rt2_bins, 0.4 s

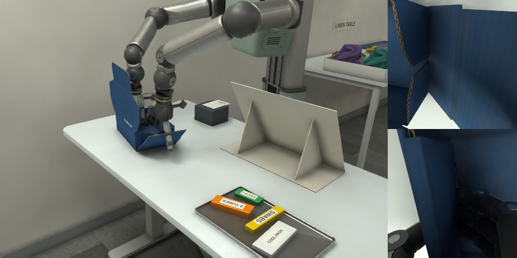R 562 -116 773, 3 -16 -99, -14 98 -16, 4, tips 0 -11 143, 23 11 145, 0 11 145, -23 11 144. L 521 188 830, 3 -20 -98, -13 97 -21, 126, tips 0 86 138, 23 -84 140, 0 -85 139, -23 -85 140. Base. Camera 822 1364 1361, -32 -87 -38, -94 34 2

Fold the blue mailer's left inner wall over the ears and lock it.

0 128 128 128 128 128 128 255 128 128 128 128 128 128 128 128 128 128 128 128 128 123 134 128 128 128 0 128 129 127 128 128 128 128 128 128 128 128 128 128 128 128
